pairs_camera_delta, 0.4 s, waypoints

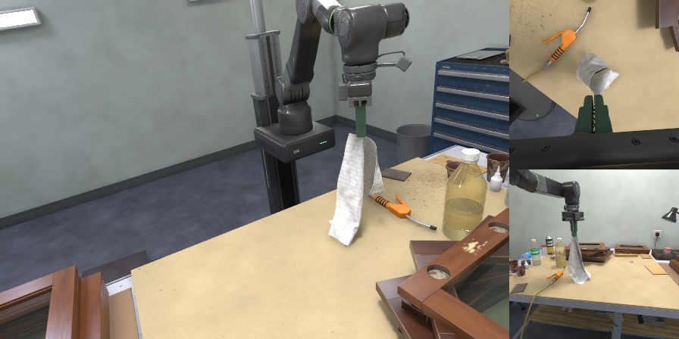R 244 -89 771, 15 89 42, -29 45 -85, 2. Camera 1356, -15 -89 -42

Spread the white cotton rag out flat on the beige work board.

position x=+40 y=-81 z=-17 rotation rx=+2.7 ry=+13.5 rz=+6.3 grip=-2
